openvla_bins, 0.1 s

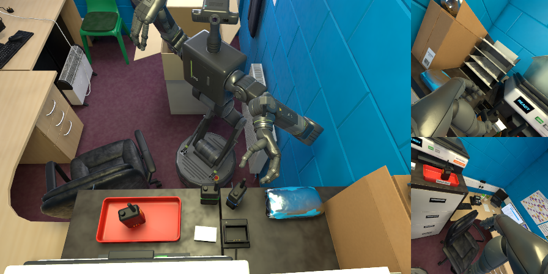R -168 -330 822, -2 52 85, -69 61 -39, 96, tips 15 -12 123, 21 106 124, 4 106 125, -13 107 122, -28 104 102. L 141 101 720, -63 76 -17, -76 -56 32, 58, tips 15 -11 125, 22 -83 126, 4 -83 125, -12 -83 122, -27 -86 109. Camera 796, 2 -52 -85

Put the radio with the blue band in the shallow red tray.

128 128 128 128 128 128 255 128 128 128 128 128 128 128 128 128 128 128 128 128 128 128 123 137 129 128 128 128 154 128 128 128 128 128 128 128 128 128 128 128 128 128 128 128
